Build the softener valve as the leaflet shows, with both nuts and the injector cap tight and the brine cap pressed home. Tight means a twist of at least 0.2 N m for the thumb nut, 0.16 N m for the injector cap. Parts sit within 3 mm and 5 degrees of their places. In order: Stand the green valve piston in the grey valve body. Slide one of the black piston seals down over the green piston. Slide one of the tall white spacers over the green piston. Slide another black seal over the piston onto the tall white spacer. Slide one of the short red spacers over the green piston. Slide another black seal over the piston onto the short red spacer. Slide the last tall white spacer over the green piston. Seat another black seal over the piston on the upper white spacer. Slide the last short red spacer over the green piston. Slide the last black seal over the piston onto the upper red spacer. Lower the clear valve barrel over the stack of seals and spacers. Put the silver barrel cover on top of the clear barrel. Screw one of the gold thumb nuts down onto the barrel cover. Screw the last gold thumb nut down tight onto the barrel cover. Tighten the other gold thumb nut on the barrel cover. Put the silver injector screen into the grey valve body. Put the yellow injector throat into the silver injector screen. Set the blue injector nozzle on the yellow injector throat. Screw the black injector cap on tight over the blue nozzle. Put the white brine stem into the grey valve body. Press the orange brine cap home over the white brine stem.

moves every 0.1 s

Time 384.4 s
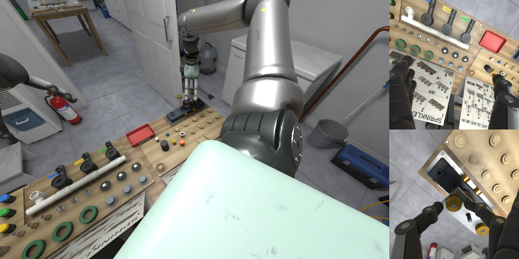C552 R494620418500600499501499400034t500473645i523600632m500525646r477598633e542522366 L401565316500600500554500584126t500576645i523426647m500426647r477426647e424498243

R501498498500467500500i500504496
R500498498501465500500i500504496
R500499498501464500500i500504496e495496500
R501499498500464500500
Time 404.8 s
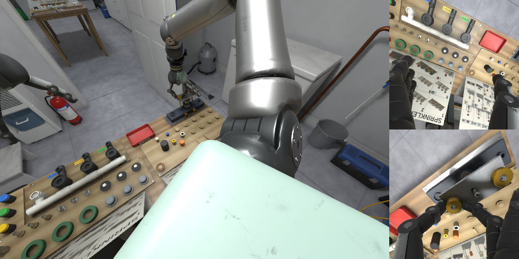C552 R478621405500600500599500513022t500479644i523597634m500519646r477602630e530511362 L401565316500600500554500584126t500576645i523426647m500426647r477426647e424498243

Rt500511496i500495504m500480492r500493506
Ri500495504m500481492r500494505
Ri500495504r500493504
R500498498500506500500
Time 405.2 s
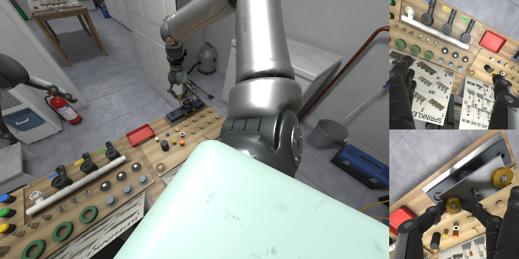C552 R478621405500600500599500513021t500479644i523591638m500518646r477593637e530511362 L401565316500600500554500584126t500576645i523426647m500426647r477426647e424498243

R500498498500514500500
R500499498500524500500
R500498498500533500500
R500498499500537500500
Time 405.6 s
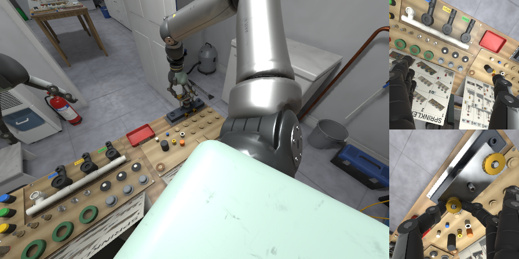C552 R478621405500600500599500486021t500479644i523588641m500518646r477584643e531513363 L401565316500600500554500584126t500576645i523426647m500426647r477426647e424498243

R500499499500538500500
R500498498500539500500
R500498498500539500500
R500498498500539500500
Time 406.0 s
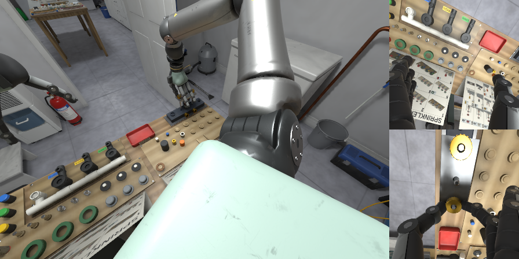C552 R478621405500600499570500428021t500479644i523587641m500518646r477584643e534516365 L401565316500600500554500584126t500576645i523426647m500426647r477426647e424498243

R500498498500538500500e503511505
R500498498500538500500
R500498498500539500500
R500498498500539500500
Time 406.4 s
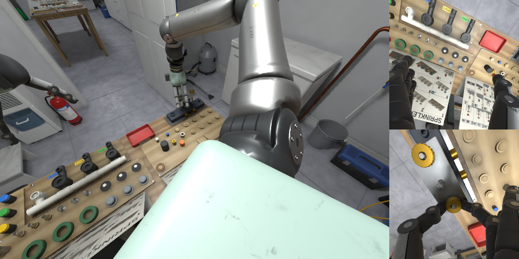C552 R478621405500600499519499402020t500479644i523587641m500517646r477584643e536521366 L401566316500600500554500584126t500576645i523426647m500426647r477426647e424498243

R500498498500538500500
R500498498500539500500
R500498498500539500500
R501498498500538500500
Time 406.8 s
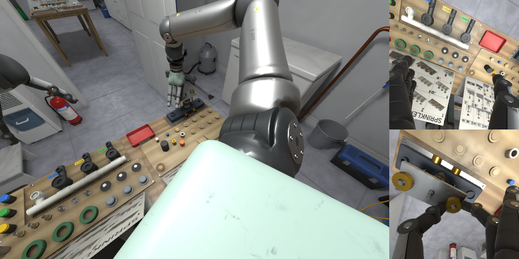C552 R477621405499600500462499408020t500479644i523587641m500517646r477584643e537523367 L401566316500600500554500584126t500576645i523426647m500426647r477426647e424498243

R501498498500538500500
R501498498500539500500
R501498498500539500500e495500500
R501498498500539500500
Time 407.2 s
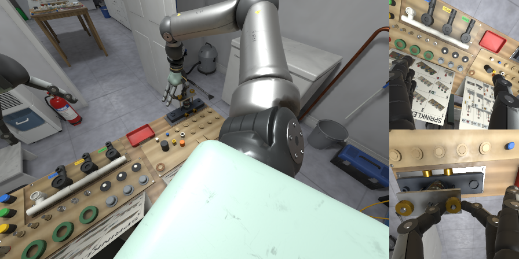C552 R478621405499600500422499438020t500479644i523587641m500517646r477584643e538524367 L401566316500600500554500584126t500576645i523426647m500426647r477426647e424498243

R500498498500539500500e495499500
R500498498500539500500
R500498498500538500500t500512496m500482493
R501498498500539500500
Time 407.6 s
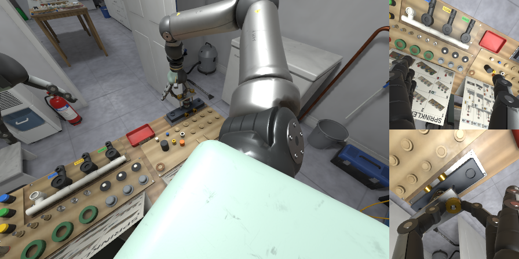C552 R477621405499600500400499499020t500479644i523587641m500517646r477584643e538524367 L401565316500600500554500584126t500576645i523426647m500426647r477426647e424498243

R501498498500539500500e495496500
R500498498500539500500
R500498498500539500500
R501498498500539500500e496499500
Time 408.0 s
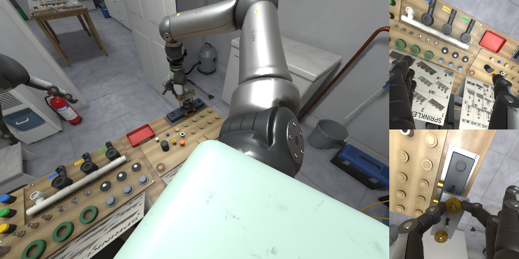C552 R477621405500600500416500555021t500479644i523587641m500517646r477584643e538525368 L401566316500600500554500584126t500576645i523426647m500426647r477426647e424498243

R501498498500538500500
R501498498500539500500
R501498499500539500500t500511496m500483493
R501498499500533500500
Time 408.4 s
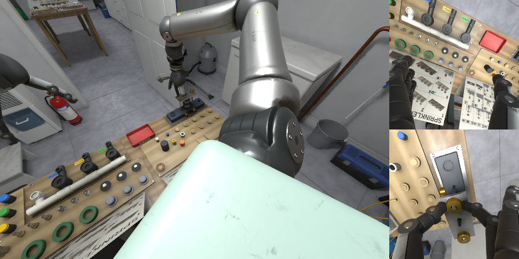C552 R478621405500600500454500589021t500479644i523587641m500518646r477584643e538525368 L401565316500600500554500584126t500576645i523426647m500426647r477426647e424498243

R501498498500525500500
R500498498500515500500
hold
hold
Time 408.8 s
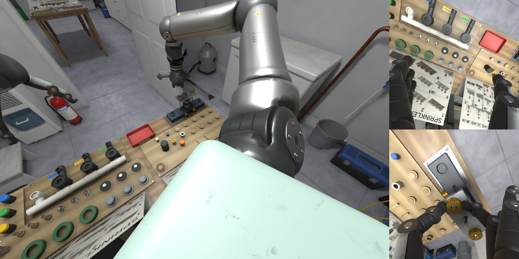C552 R478621405500600500483500599021t500479644i523587641m500518646r477584643e538526368 L401565316500600500554500584126t500576645i523426647m500426647r477426647e424498243

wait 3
R500497498
hold
hold
Rt500515494m500477490r500506496
Rt500522490m500467483
R501497498m500466482
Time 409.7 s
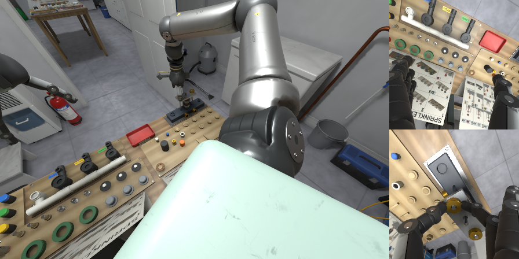C552 R477621405500600500483500599020t500480644i523587641m500517646r477585643e538526368 L401565316500600500554500584126t500576645i523426647m500426647r477426647e424498243

Rt500524489m500465481r500504497
hold
hold
R500497498500506500500
R500497498500510500500
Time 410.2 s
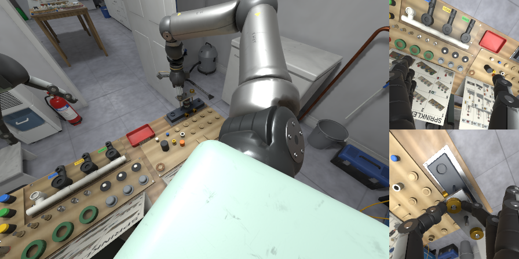C552 R478621405500600500488500599020t500480644i523587641m500517646r477584643e538526368 L401565316500600500554500584126t500576645i523426647m500426647r477426647e424498243

R501497498500507500500
hold
hold
R500497498500505500500
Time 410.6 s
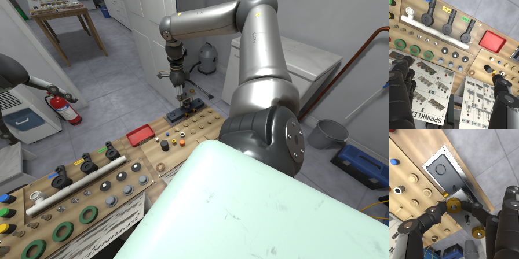C552 R478621405500600500492500600020t500480644i523587641m500517646r477584643e538526368 L401565316500600500554500584126t500576645i523426647m500426647r477426647e424498243

R500497498500510500500
hold
R500497498500503500500
hold
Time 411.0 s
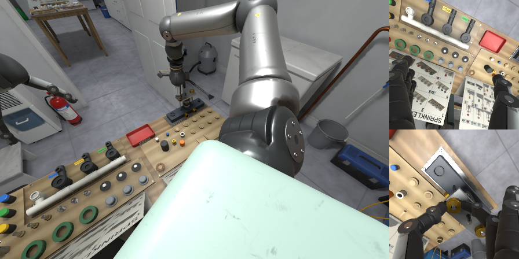C552 R478621405500600500500500600020t500480644i523587641m500517646r477584643e538527368 L401565316500600500554500584126t500576645i523426647m500426647r477426647e424498243

hold
Rt500518493i500501499m500473488r500504498
Rt500506498i500501500m500490497r500501499
Rt500499500m500500501r500500501
Ri500501499m500501500r500499501
